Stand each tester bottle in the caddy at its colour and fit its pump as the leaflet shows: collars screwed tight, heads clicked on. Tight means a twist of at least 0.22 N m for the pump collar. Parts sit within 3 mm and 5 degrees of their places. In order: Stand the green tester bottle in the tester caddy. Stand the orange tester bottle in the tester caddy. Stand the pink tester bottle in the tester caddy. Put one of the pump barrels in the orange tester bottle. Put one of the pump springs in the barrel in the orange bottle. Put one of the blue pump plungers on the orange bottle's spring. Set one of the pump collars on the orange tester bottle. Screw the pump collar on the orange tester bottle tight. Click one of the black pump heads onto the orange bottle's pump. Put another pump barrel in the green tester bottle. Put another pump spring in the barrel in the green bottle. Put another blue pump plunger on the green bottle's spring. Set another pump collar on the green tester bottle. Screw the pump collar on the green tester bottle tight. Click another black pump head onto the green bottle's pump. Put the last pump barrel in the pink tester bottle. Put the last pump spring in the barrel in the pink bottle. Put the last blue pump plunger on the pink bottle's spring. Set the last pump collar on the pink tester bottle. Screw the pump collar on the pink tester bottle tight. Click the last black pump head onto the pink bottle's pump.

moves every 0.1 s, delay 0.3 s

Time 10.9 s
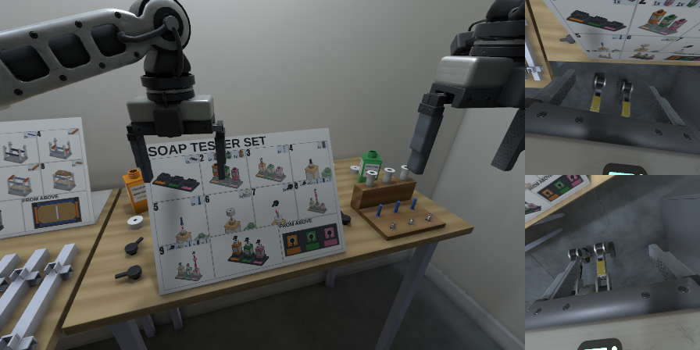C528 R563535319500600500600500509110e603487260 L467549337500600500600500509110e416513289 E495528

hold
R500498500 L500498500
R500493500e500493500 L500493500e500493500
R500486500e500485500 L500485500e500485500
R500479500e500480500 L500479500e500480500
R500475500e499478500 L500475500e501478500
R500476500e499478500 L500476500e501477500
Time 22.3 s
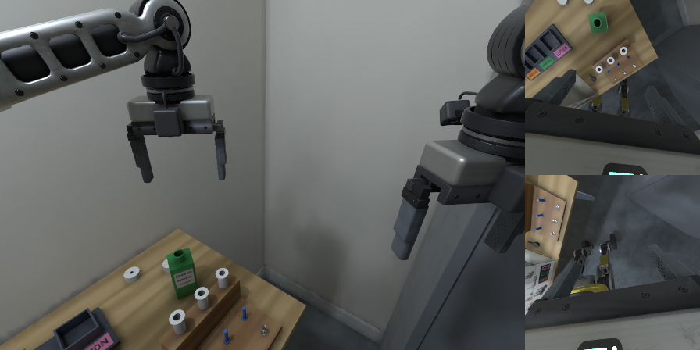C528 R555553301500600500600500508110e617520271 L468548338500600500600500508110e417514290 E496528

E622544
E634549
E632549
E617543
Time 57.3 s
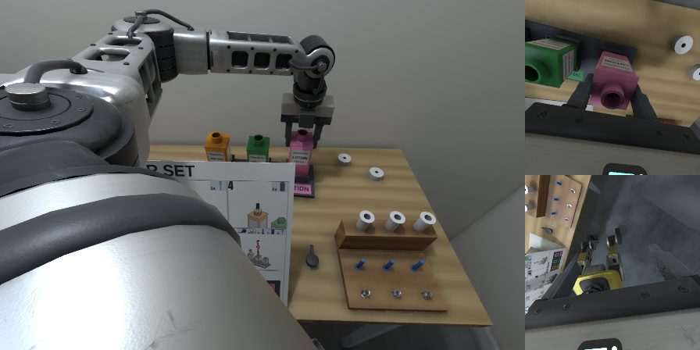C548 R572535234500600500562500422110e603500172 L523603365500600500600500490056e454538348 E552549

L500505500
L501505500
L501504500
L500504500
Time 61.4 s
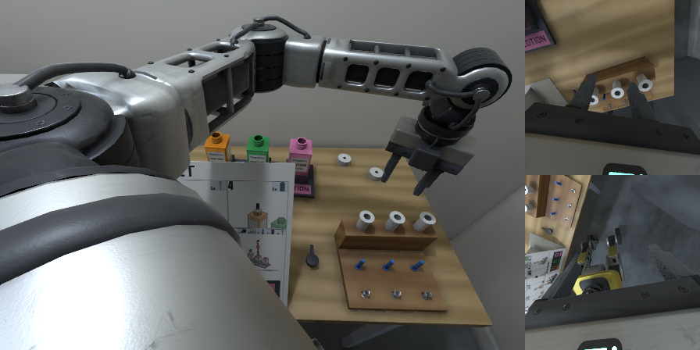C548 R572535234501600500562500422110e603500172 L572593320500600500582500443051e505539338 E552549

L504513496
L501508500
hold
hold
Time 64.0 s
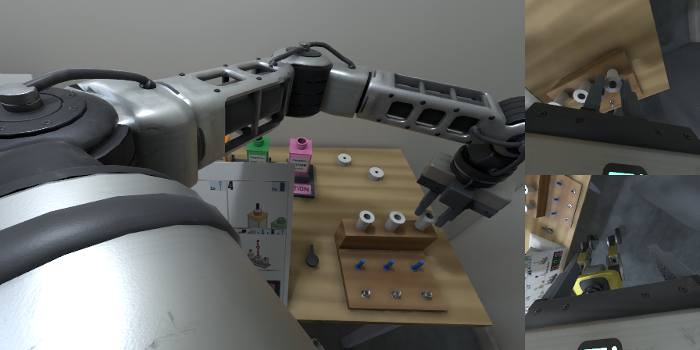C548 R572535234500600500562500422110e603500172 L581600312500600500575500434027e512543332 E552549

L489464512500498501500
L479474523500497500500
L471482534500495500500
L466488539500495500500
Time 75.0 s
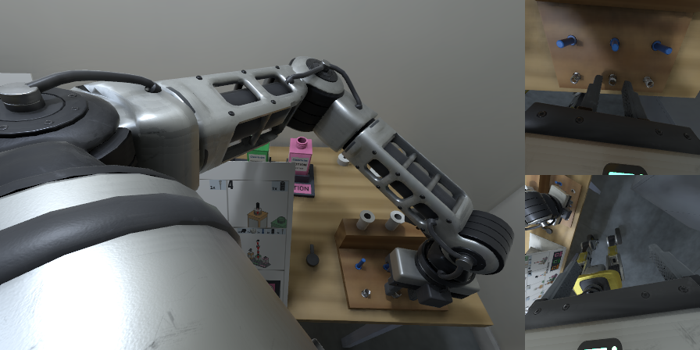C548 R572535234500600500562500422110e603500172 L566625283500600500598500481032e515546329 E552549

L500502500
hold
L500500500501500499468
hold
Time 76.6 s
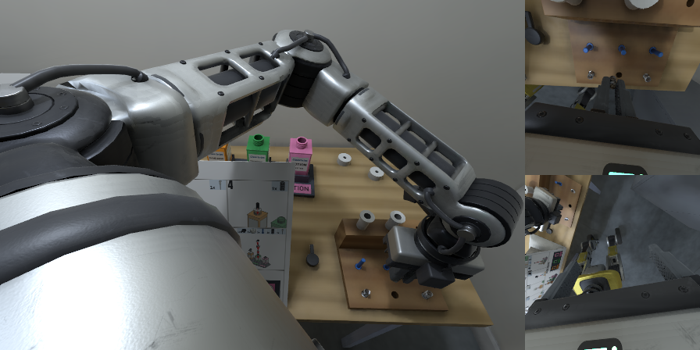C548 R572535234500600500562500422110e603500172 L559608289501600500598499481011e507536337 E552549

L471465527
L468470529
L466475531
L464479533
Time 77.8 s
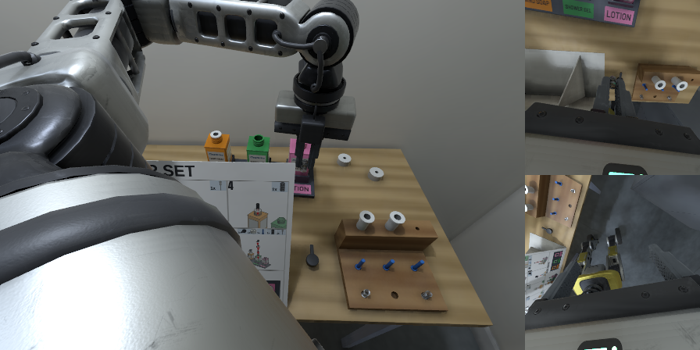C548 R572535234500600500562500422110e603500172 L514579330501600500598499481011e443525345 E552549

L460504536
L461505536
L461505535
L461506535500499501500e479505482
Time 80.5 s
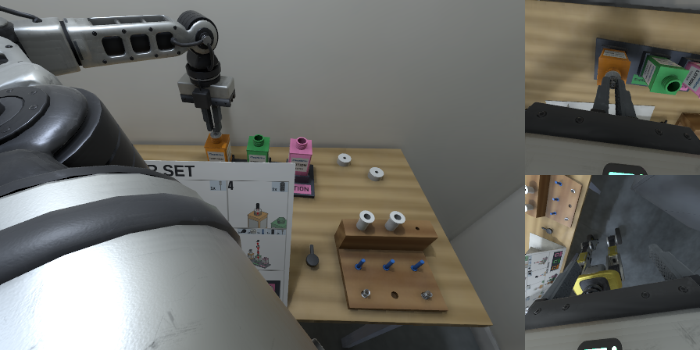C548 R572535234500600500562500422110e603500172 L469594370500600500598500482011e412531326 E552549

L500504500
L500503501
L500502501
hold
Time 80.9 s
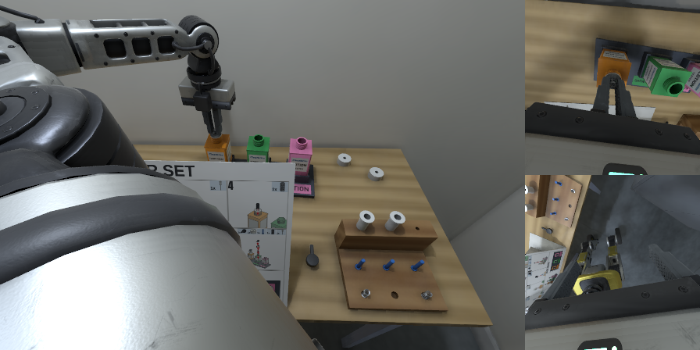C548 R572535234500600500562500422110e603500172 L469596370500600500598500482011e413531326 E552549

hold
L500500500500500499521
hold
L500500500500500500500
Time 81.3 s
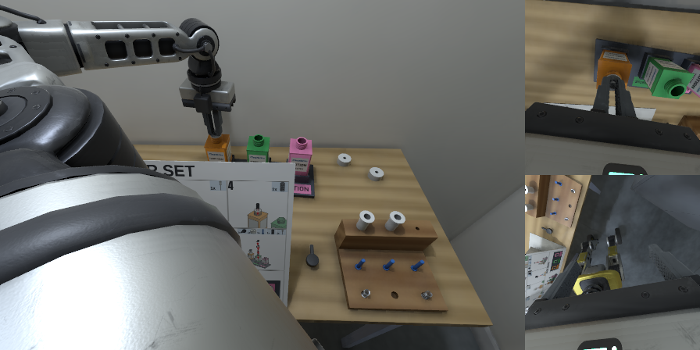C548 R572535234500600500562500422110e603500172 L469597371500600500598500482011e413531326 E552549

hold
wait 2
L501489499
L504479496500498500500
L514477487500488500500
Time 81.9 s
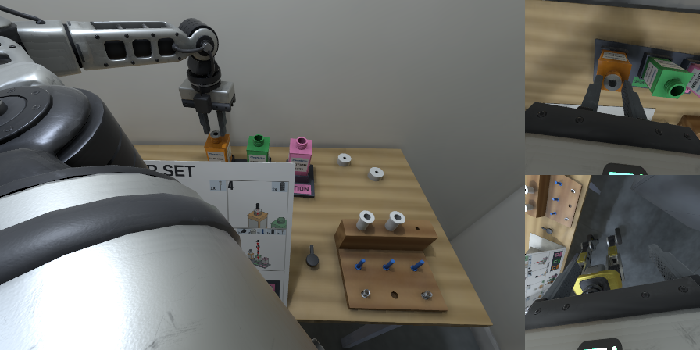C548 R572535234500600500562500422110e603500172 L469597371500600500598500482032e413531326 E552549

L525479478500477500500
L533482471500470500500
L538486467500466500503
L540490464500465500500
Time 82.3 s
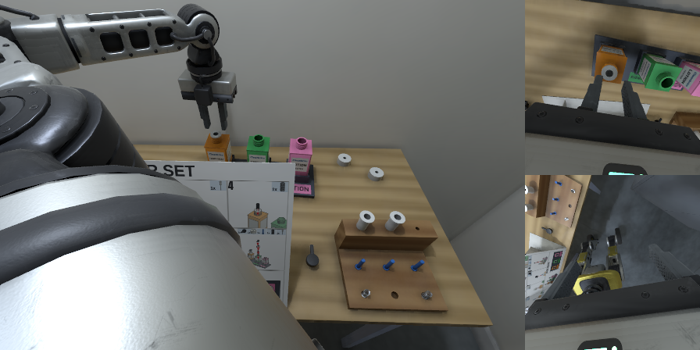C548 R572535234500600500562500422110e603500172 L473588367500600500600500494032e413530327 E552549

L540493464499465500495
L540494464499465500500
L540494464500465500500
Re500500501 L540496464500465500500e538491521
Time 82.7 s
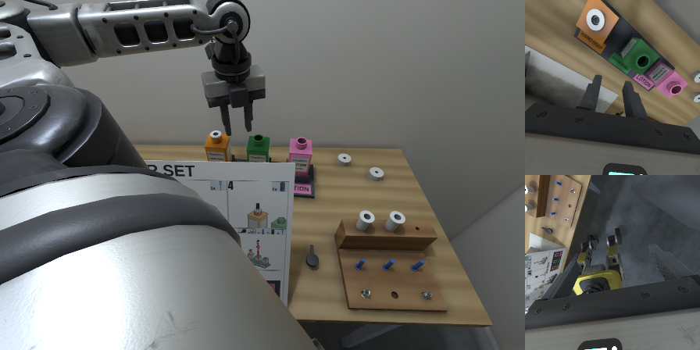C548 R572535234500600500562500422110e603500172 L490583352500600501590500544034e421529334 E552549

L540498465500464499500e541489520
L540501465500464499500e547489517
L539506463499465500500e551493515
L539508465499465500500e553495511
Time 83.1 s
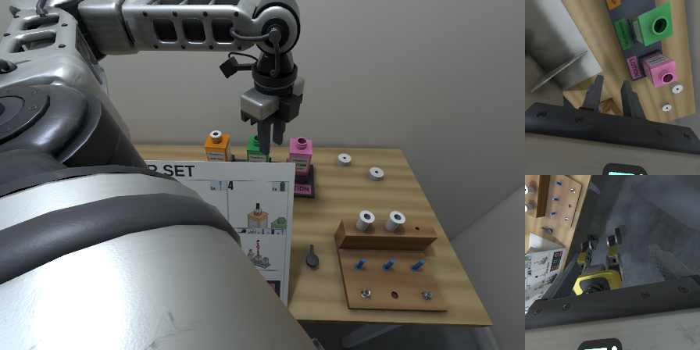C548 R572535234501600500562500422110e603500172 L508581336499600501556500583030e439525344 E552549

L538512466500465499500
L536519468500464499500
L534526469500464499500
L532532472500465499500
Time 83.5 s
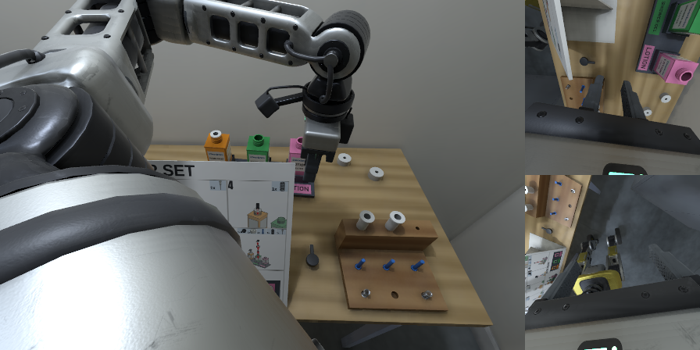C548 R572535234500600500562500422110e603500172 L525583320499600500506500600030e463523349 E552549

L530536474500465499500
L527538476500465500500
L524539479500467500500
L519536484500471499500
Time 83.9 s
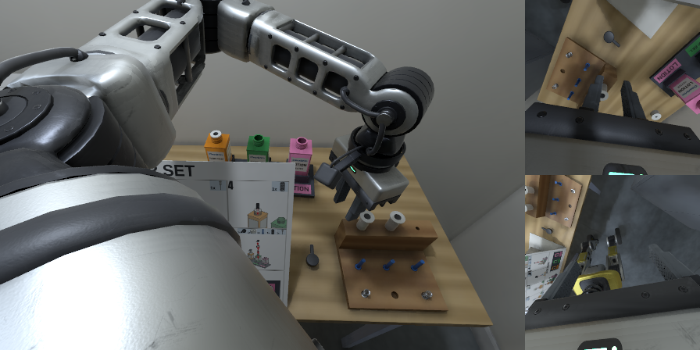C548 R572535234500600500562500422110e603500172 L540596307499600500454500589030e484529347 E552549

L513531489500477499500e517517491
L507524495500487499500
L503516499
L501508501
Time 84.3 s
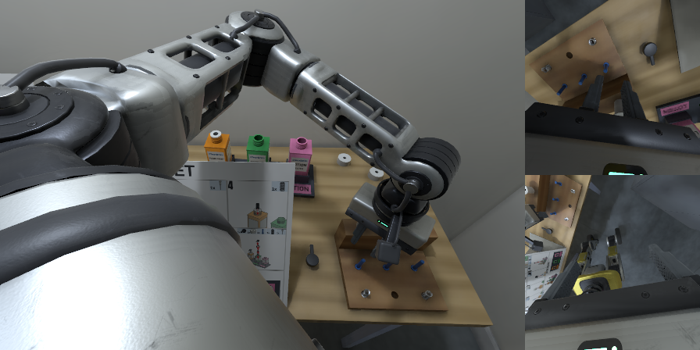C548 R572535234500600500562500422110e603500172 L549612298499600500419499558030e497538342 E552549

L499502500500500500500
hold
hold
L500500501
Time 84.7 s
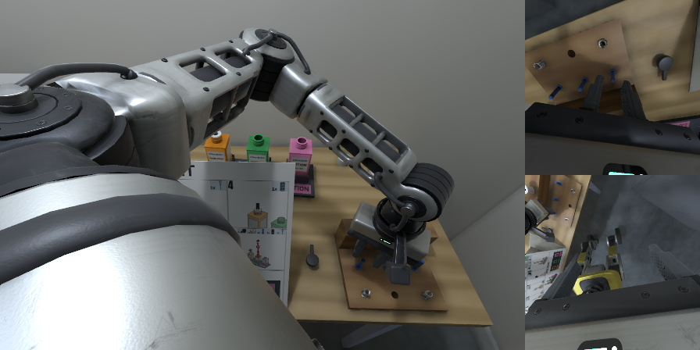C548 R572535234500600500562500422110e603500172 L551618297500600500415500552030e498541341 E552549

L500502501
L501504501
L501504500
L500504500
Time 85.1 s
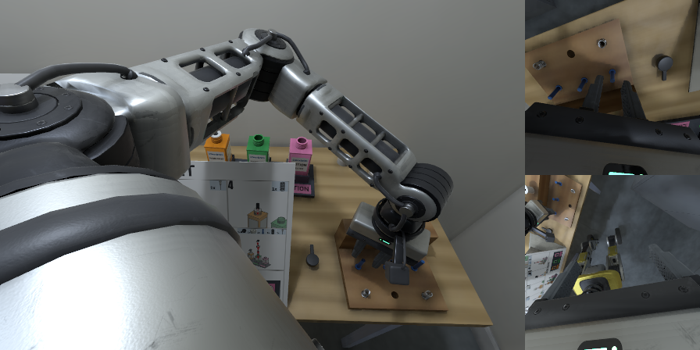C548 R572535234500600500562500422110e603500172 L551618298500600500415500552030e498541341 E552549

L500504500
L500505501
L500505501
L500505500
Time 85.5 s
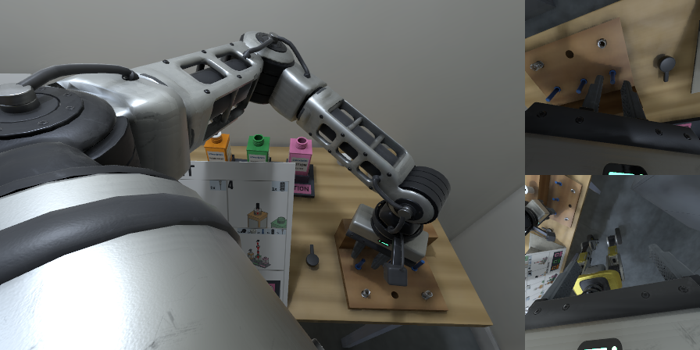C548 R572535234500600500562500422110e603500172 L551620298500600500415500552030e498542341 E552549

L500505499
L500505500
L500504500
L500502500
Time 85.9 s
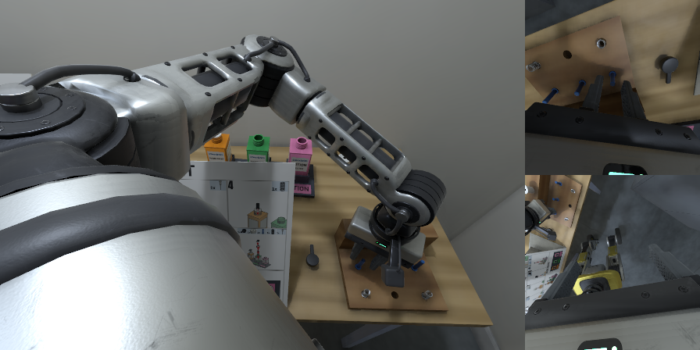C548 R572535234500600500562500422110e603500172 L551622298500600500415500552030e498543341 E552549

hold
L500500500500500499470
hold
hold
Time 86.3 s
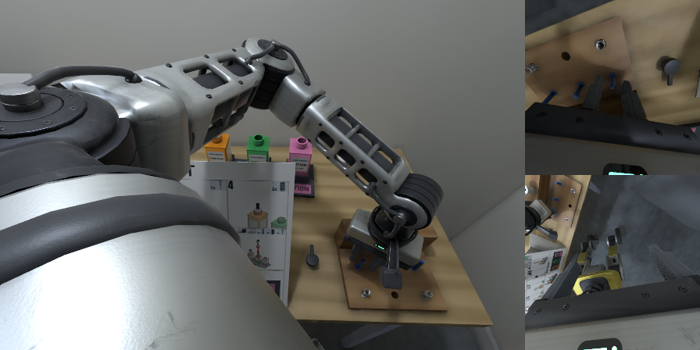C548 R572535234500600500562500422110e603500172 L551623298500600500415500552030e498544341 E552549

hold
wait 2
L500489500
L500477500
L498464502
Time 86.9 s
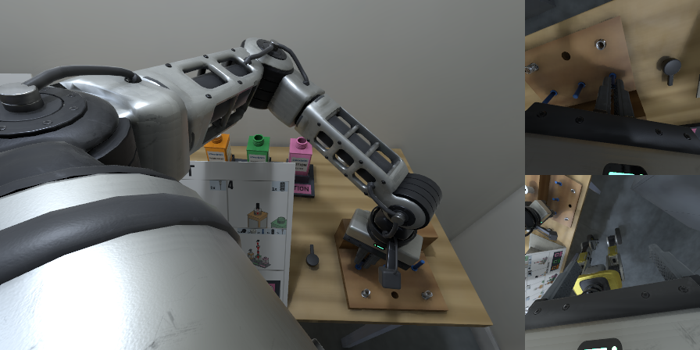C548 R572535234500600500562500422110e603500172 L551623298501600500415501552007e498544341 E552549

L495455504500499501500
L491452508e486472509
L486454512e481472509
L480458517
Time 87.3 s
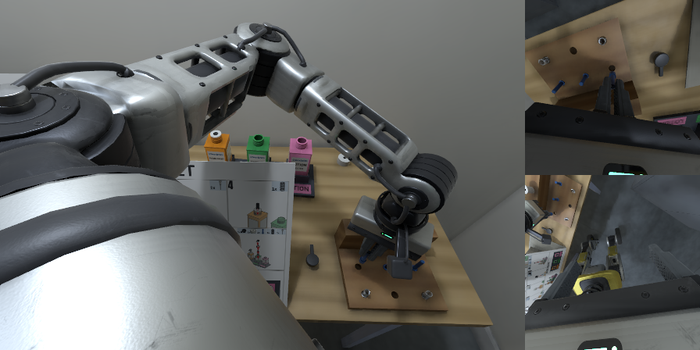C548 R572535234500600500562500422110e603500172 L550608299501600500414501552007e495536343 E552549

L474463523
L469469527
L467476530
L465483532
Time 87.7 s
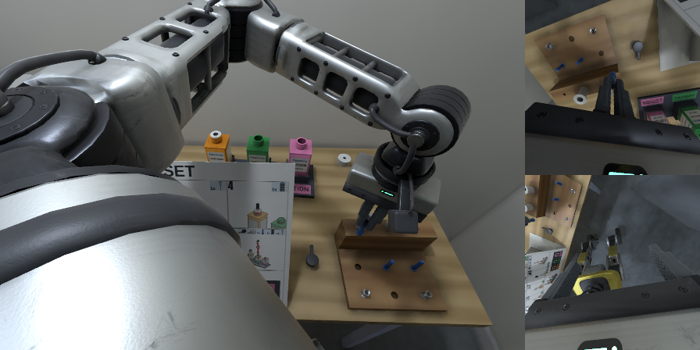C548 R572535234500600500562500422110e603500172 L541589306501600500414501552007e482526348 E552549

L464488533
L462493534
L462497534
L462499534
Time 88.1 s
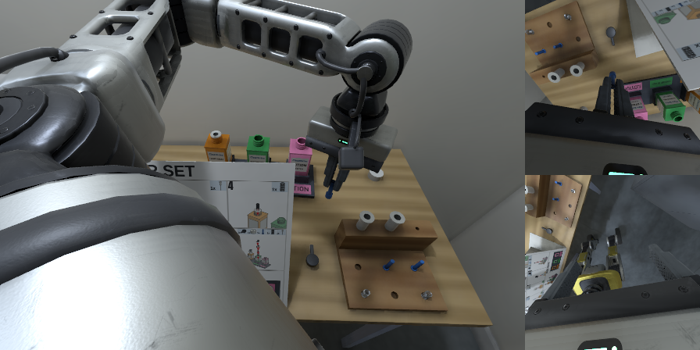C548 R572535234500600500562500422110e603500172 L526581320501600500414501552007e459524349 E552549

L462499534501500501500
L462499534
L461499535
L460499535
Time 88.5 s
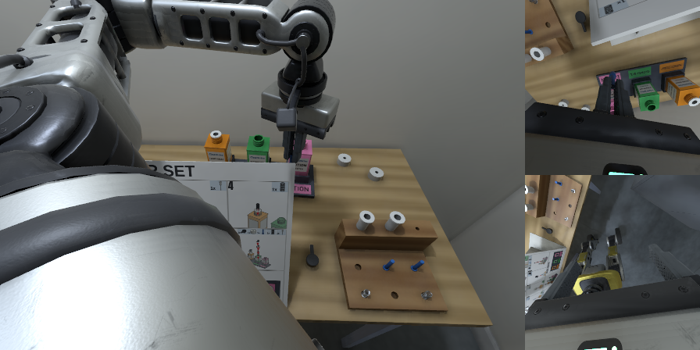C548 R572535234500600500562500422110e603500172 L511580333500600500414500552007e442526345 E552549

L461500534
L462500533
L462501533e480505482
L463503533e484506484
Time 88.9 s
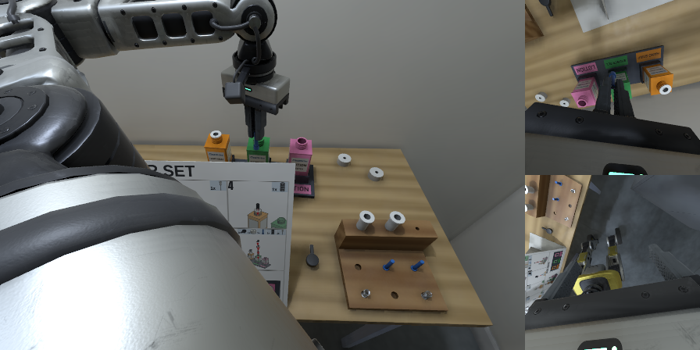C548 R572535234500600500562500422110e603500172 L491579350500600500414500552007e421529334 E552549

L465506532e488505487
L471510527e491502491
L478513520e494500494
L487513511e497502496
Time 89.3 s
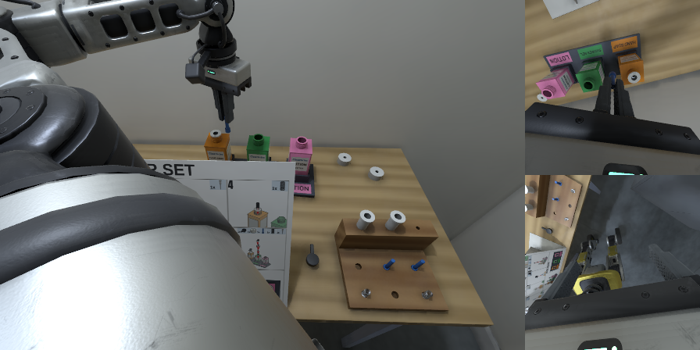C548 R572535234500600500562500422110e603500172 L475581365500600500414500552007e413531327 E552549

L496511504
L500506501
hold
hold
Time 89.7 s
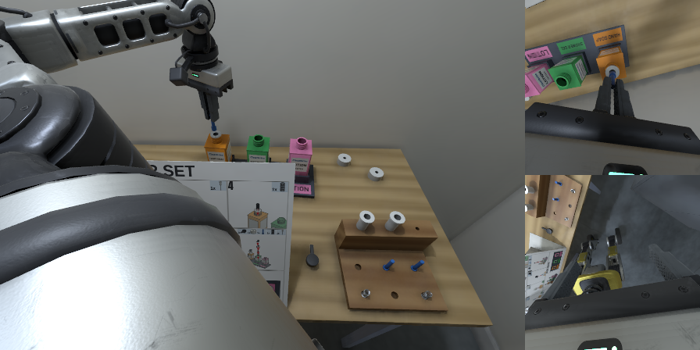C548 R572535234500600500562500422110e603500172 L468586370500600500414500552007e412531325 E552549

hold
L500502500
L501503500
L501504501
L501504501
L500504501
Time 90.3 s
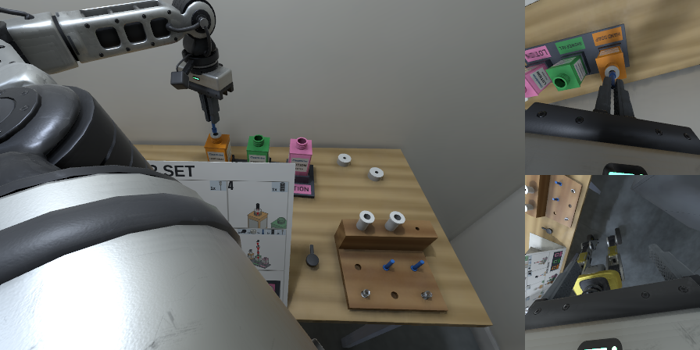C548 R572535234500600500562500422110e603500172 L468587370500600500414499552007e412531325 E552549

L500503500
L500503500
L500504500
L500505500
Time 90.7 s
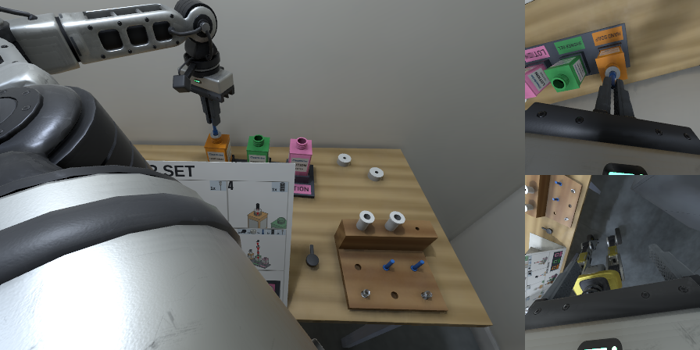C548 R572535234500600500562500422110e603500172 L469589371500600500414499552007e412531326 E552549

L500504500
L500504500
L500504500
hold
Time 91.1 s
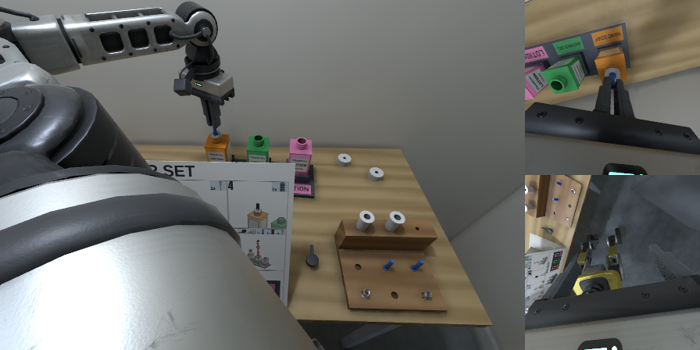C548 R572535234500600500562500422110e603500172 L469591371500600500414499552007e412531326 E552549

L500501500
hold
hold
L500501500499500500523
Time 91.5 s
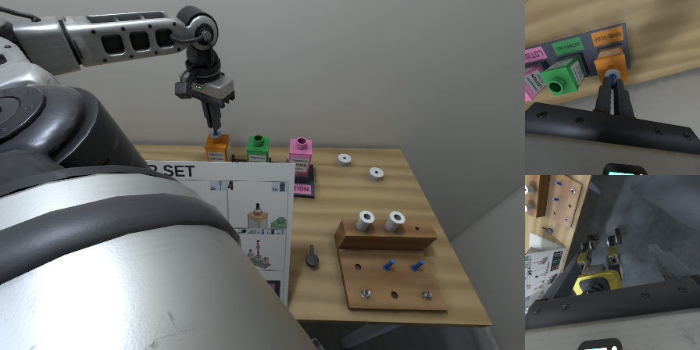C548 R572535234500600500562500422110e603500172 L469592371500600500414499552007e412531326 E552549

hold
hold
hold
hold
hold
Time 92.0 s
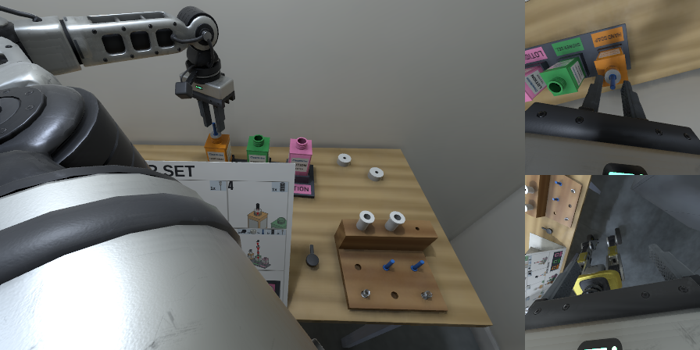C548 R572535234500600500562500422110e603500172 L469592371500600500414500552030e413531326 E552549

L500490500
L498481499500499500500
L489483496500495500500
L478491492500491500500
L465502488500486500500
L456510485500481500500e475508464
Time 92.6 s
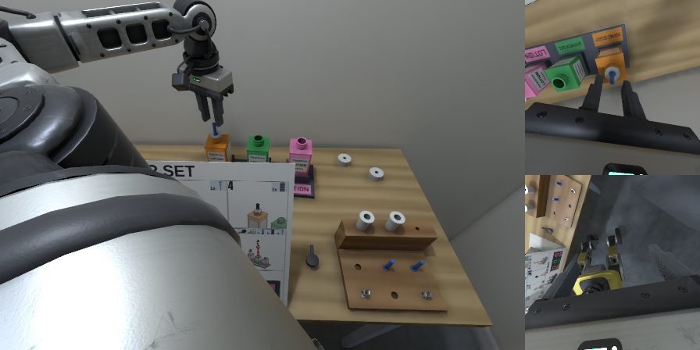C548 R572535234500600500562500422110e603500172 L467586370500600500413500549030e411531324 E552549

L453516483500478500500
L454519483500478499530
L453520483500478500500e483505461
L454520484500478500500e486506462
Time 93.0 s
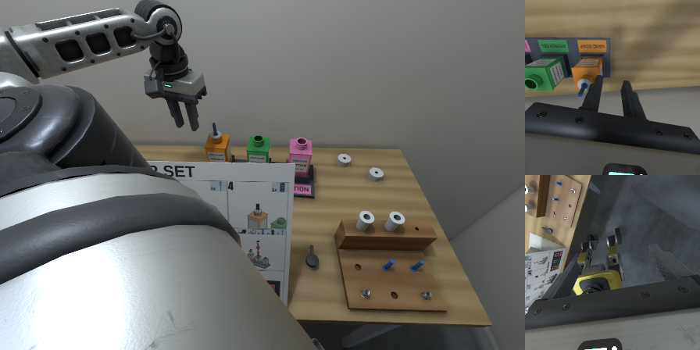C548 R572536234500600500562500422110e603501172 L449590364500600500403500524030e401534310 E552549

L455520484500478500500e489504464
L454520484500478500500e492502467
L454520484500478500500e494503468
L454521484500478500500e496503471
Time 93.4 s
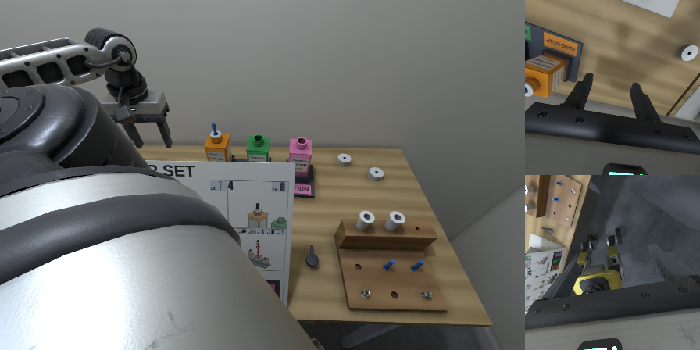C548 R572535234500600500562500422110e603500172 L429599356501600500401501490060e394536293 E552549

L455522484500478500500e497493479
L455523484500478501500e498481488
L456525485500478501500e498476495
L459526485500479500500e499481502
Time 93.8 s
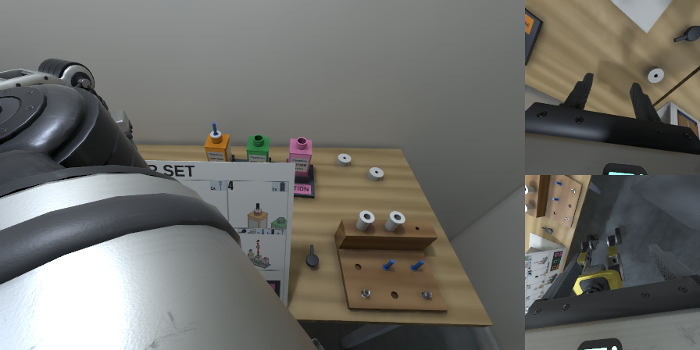C548 R572535234500600500562500422110e603500172 L408608349501600500410501457060e392535280 E552549

L467524488500482500500e500487507
L476522492500486500500e502490511
L487519496500492501500e501497510
L496513499e501500507
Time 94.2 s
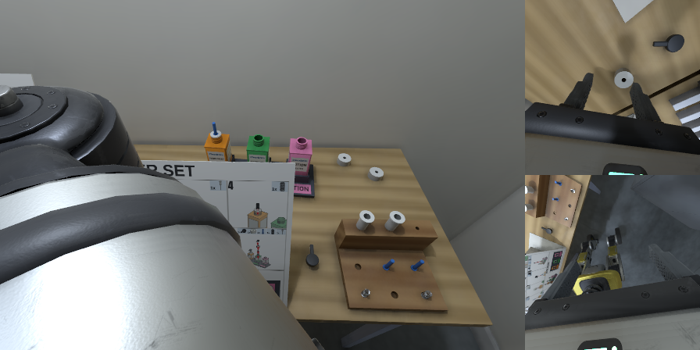C548 R572536234500600500562500422110e603501172 L391620342501600500428501431060e392528280 E552549

L499507500e501498507
hold
hold
hold
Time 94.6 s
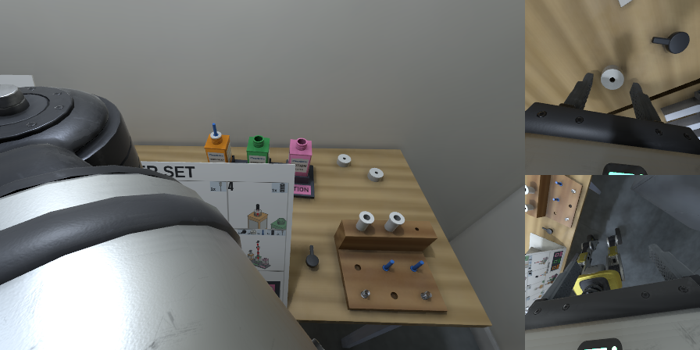C548 R572535234500600500562500422110e603500172 L387626341500600500433501426060e392527284 E552549

hold
L501502500
L501504500
L501505501
L500504501
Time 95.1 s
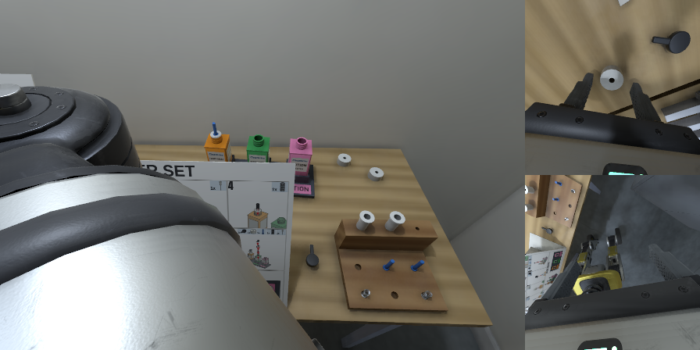C548 R572535234500600500562500422110e603500172 L387626341500600500433500426060e393526285 E552549

L500504500
L500505500
L500505500
L500505500
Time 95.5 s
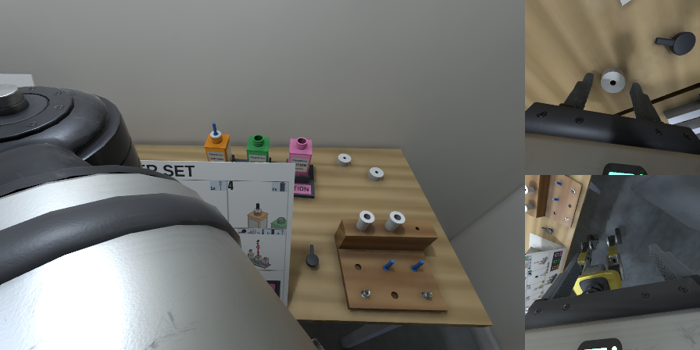C548 R572535234500600500562500422110e603500172 L387628342500600500433500426060e393527286 E552549

L500505500
L500505500
L500504500
L500502500
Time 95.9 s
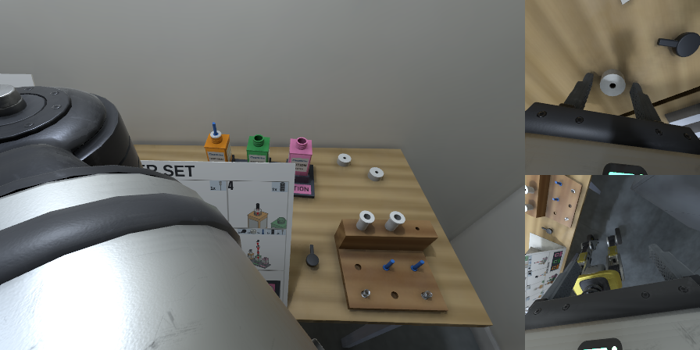C548 R572535234500600500562500422110e603500172 L387630342500600500433500426060e393529286 E552549

L500501500
L500500500500500500460
L500500500500500500460
L500500500500500500460
